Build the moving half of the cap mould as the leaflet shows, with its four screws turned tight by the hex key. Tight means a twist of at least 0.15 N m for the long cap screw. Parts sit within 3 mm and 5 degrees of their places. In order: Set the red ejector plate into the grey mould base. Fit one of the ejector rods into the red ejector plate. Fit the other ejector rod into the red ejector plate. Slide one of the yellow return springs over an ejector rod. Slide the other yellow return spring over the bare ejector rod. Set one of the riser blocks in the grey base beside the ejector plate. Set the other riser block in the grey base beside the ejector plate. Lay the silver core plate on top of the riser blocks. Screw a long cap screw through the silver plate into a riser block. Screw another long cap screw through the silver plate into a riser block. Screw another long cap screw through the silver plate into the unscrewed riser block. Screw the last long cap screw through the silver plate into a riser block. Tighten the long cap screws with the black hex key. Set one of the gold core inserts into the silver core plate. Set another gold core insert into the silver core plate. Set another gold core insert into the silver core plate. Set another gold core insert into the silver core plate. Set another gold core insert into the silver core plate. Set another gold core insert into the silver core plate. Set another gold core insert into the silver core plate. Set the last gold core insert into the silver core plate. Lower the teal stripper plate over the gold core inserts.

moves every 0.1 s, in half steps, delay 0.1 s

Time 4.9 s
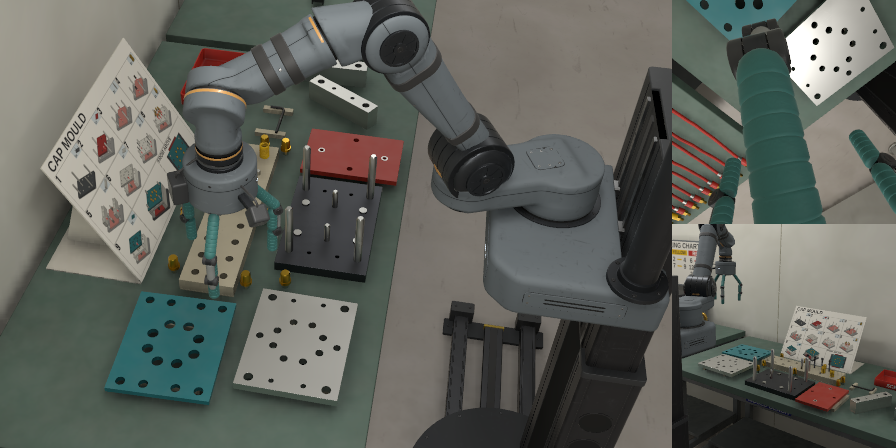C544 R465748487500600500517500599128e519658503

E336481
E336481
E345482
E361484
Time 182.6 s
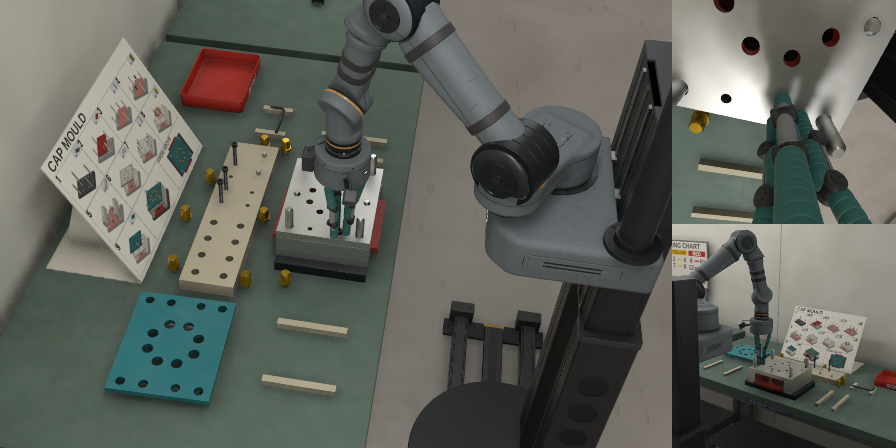C544 R510802560500600500577500563012e527674546

R500500503503606500508
R500500503501606501500
R500500503500606500500
R500500503500606500500
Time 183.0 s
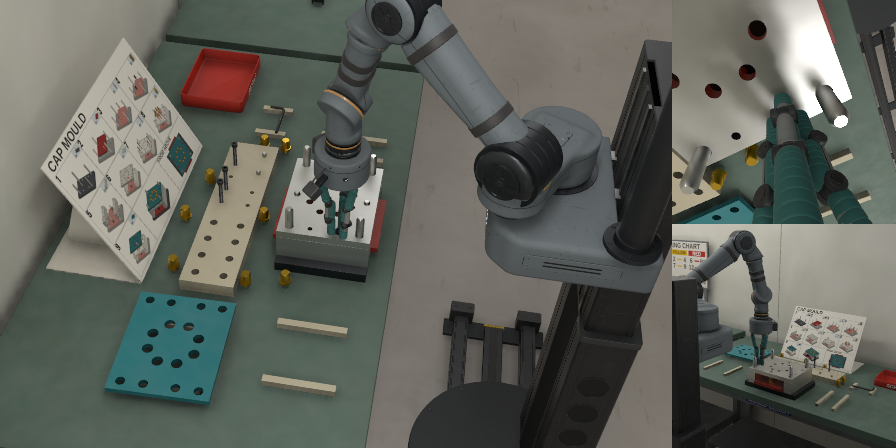C544 R510802560500600500599500490013e528674545

R500500503503606500500e513508493
R500500503503608500500
R500500503501606501500
R500500503501606501500
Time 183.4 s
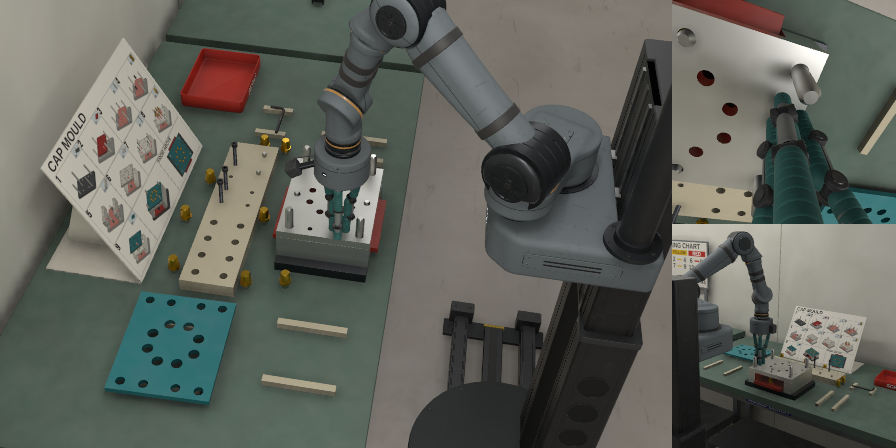C544 R510802560500600501563500422013e530675544

R500500503500606500500
R500500503500602500500
R500500503501580501500
R500500503501554499510
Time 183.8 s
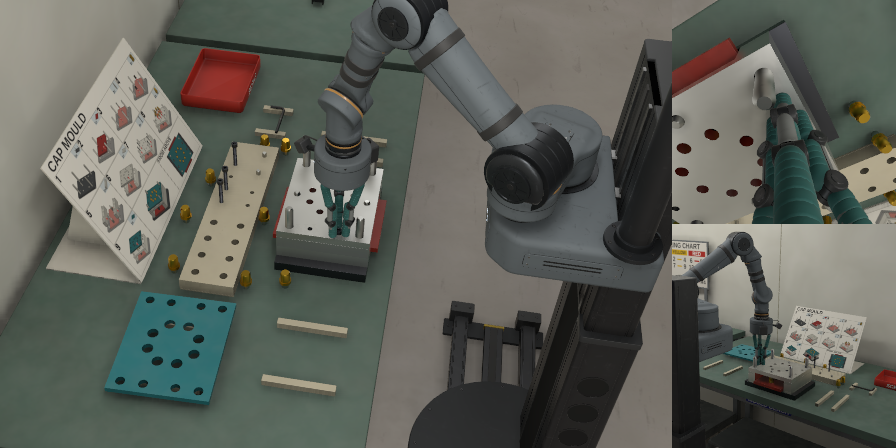C544 R510802560500600500493500400013e531675544

R500500503500528500509
hold
hold
R500502500
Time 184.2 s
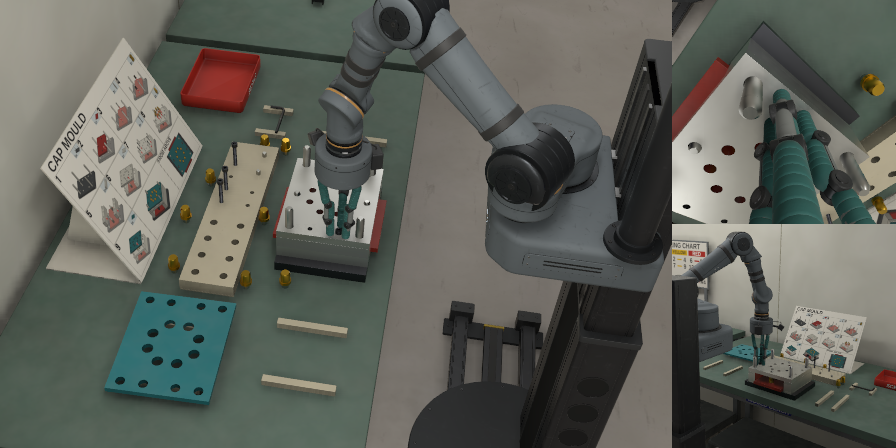C544 R510802560499600500475500403022e531675544

hold
hold
R500502500500484500497
R500502500501462499500
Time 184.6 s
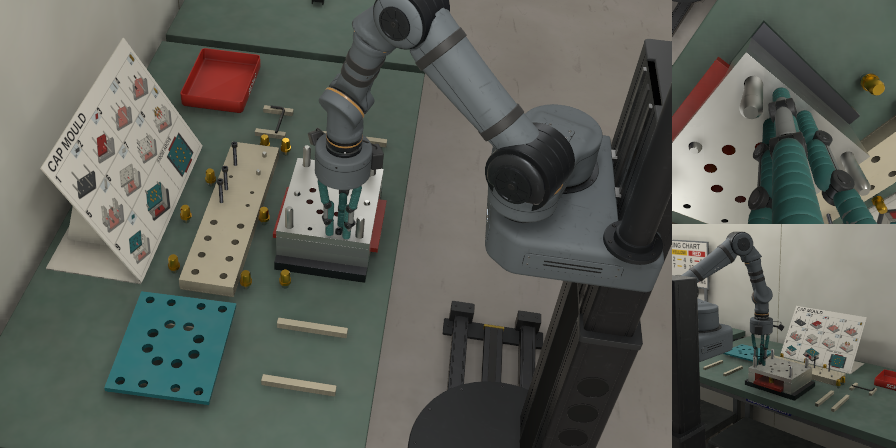C544 R510802560500600500479500402022e531675544

R500502500501434499500e501504496
R501502499499412499500
R503502494499402499500
R501502496499400499500
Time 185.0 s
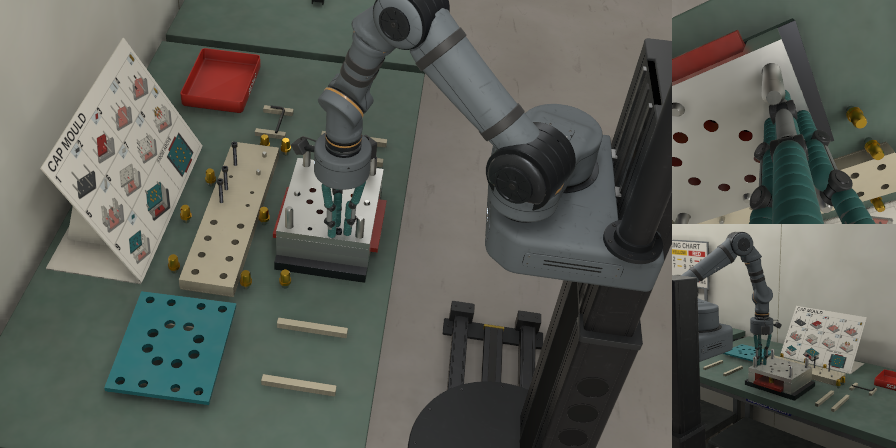C544 R510802560500600501537501407019e531675544

R501502499499400499500
R501502499499400499500
R503502500500400500500
R500502497500400500500
